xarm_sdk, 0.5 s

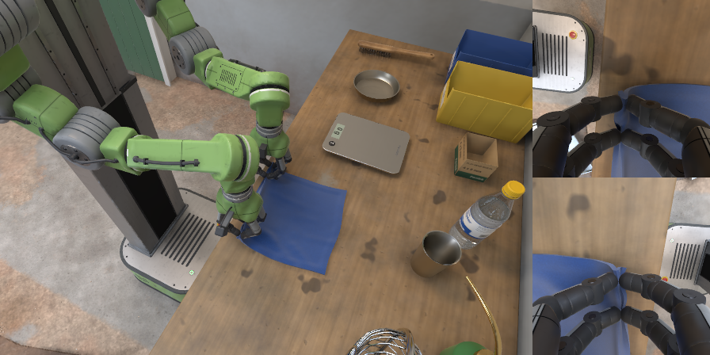R 445 -138 940, 0 1 -100, -100 -10 0, 0, tips 18 -10 144, 18 6 142, -18 6 143, -18 -8 143. L 428 38 940, 0 0 -100, 99 10 0, 0, tips 18 10 144, 18 -6 142, -18 -6 143, -18 7 143. Camera 653 -436 1626, -26 53 -81, 90 44 0
right.set_servo_cartesian([444.5, -137.9, 940.1, -179.8, 0.3, -84.3])
right.set_gripper_position(0)
right.move_thumb(18.4, -9.8, 143.9)
right.move_index(18.4, 6.0, 142.4)
right.move_middle(-18.4, 6.2, 142.9)
right.move_ring(-18.4, -7.7, 143.2)
left.set_servo_cartesian([427.6, 38.0, 939.8, -179.9, 0.1, 96.0])
left.set_gripper_position(0)
left.move_thumb(18.3, 9.8, 144.0)
left.move_index(18.4, -6.1, 142.4)
left.move_middle(-18.4, -6.5, 143.1)
left.move_ring(-18.4, 7.3, 143.1)

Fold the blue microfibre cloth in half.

right.set_servo_cartesian([448.3, -137.1, 974.5, -179.9, 0.3, -84.3])
right.set_gripper_position(3)
right.move_thumb(18.4, 15.9, 128.5)
right.move_index(18.4, -27.1, 118.9)
right.move_middle(-18.4, -28.7, 117.9)
right.move_ring(-18.4, 26.9, 118.7)
left.set_servo_cartesian([430.8, 38.4, 974.1, -179.8, 0.0, 96.0])
left.move_thumb(18.3, -17.2, 128.0)
left.move_index(18.4, 27.9, 118.8)
left.move_middle(-18.4, 28.5, 118.0)
left.move_ring(-18.4, -27.2, 118.7)
